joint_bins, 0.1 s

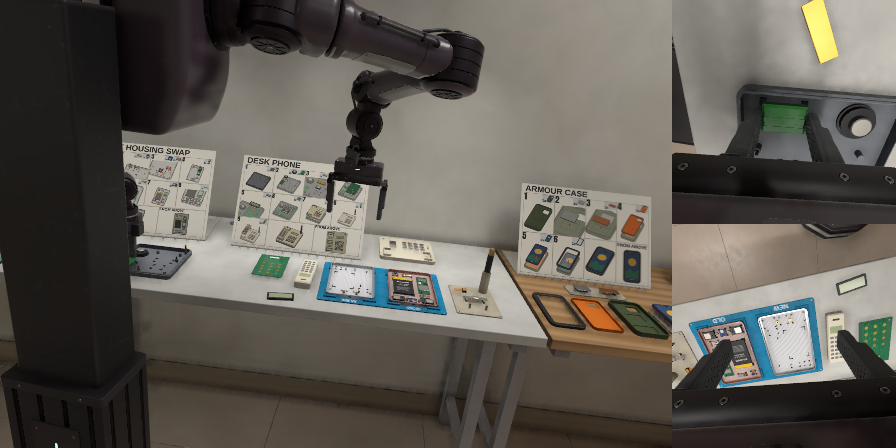R joints 69 64 -85 99 -77 -11 124, 441 -324 1043, 0 0 -100, 0 100 0, 110. L joints 11 22 -13 61 -47 -58 -31, 442 290 804, 0 0 -100, 99 12 0, 46. Torso joints 945. Base. Camera -630 -456 1400, 93 15 -34, 19 -98 9

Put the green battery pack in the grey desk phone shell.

128 128 128 128 128 128 128 255 128 128 128 128 128 128 128 94 128 128 128 128
